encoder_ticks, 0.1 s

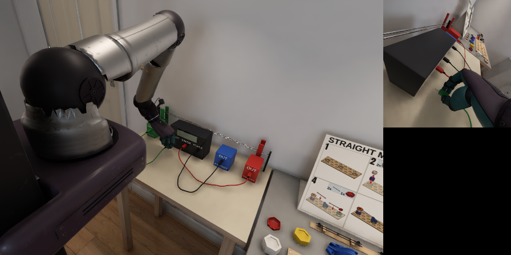R joints -3 76 28 85 103 -68 -10, 522 74 56, 9 -1 -100, -5 -100 0, 7, tips 14 36 124, 23 58 126, 7 58 125, -10 43 56, -22 42 51. Torso joints 855. Base. Camera -133 -303 582, 81 32 -49, 42 -90 10
2013,2918,2370,3016,3220,1276,1931,7,14,36,124,23,58,126,7,58,125,-10,43,56,-22,42,51,855,0,0,2048

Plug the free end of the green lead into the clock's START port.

2016,2928,2373,2984,3236,1263,1917,0,18,59,115,21,45,121,6,47,120,-11,42,56,-21,41,51,855,0,0,2048
